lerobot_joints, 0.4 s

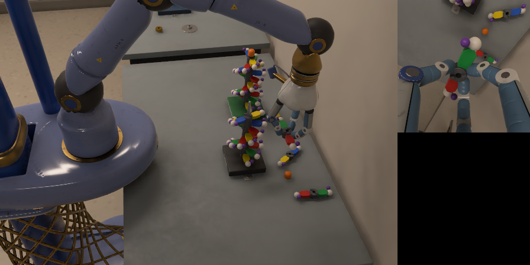R joints 18 31 5 83 -4 69 -7, 548 -127 1013, -5 -1 -100, 100 -7 -5, 17, tips 0 -22 146, 10 7 145, -13 8 145. Torso joints 536. Base. Camera 229 -787 1675, 11 72 -69, 99 -15 0
{"j1.pos": 17.7, "j2.pos": 31.5, "j3.pos": 5.4, "j4.pos": 83.0, "j5.pos": -4.3, "j6.pos": 68.5, "j7.pos": -7.4, "grip.pos": 12, "thumb_x.pos": 0.0, "thumb_y.pos": -21.9, "thumb_z.pos": 146.3, "index_x.pos": 10.3, "index_y.pos": 6.5, "index_z.pos": 144.5, "middle_x.pos": -13.2, "middle_y.pos": 7.7, "middle_z.pos": 144.9, "t1.pos": 535.8, "forward.pos": 0.0, "left.pos": 0.0, "turn_left.pos": 0.0}

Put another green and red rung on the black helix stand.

{"j1.pos": 12.3, "j2.pos": 25.8, "j3.pos": 2.9, "j4.pos": 87.5, "j5.pos": -2.0, "j6.pos": 70.3, "j7.pos": 11.4, "grip.pos": 2, "thumb_x.pos": 0.0, "thumb_y.pos": -9.8, "thumb_z.pos": 141.2, "index_x.pos": 8.9, "index_y.pos": 2.6, "index_z.pos": 142.9, "middle_x.pos": -6.8, "middle_y.pos": -3.8, "middle_z.pos": 139.9, "t1.pos": 535.8, "forward.pos": 0.1, "left.pos": 0.0, "turn_left.pos": 0.0}
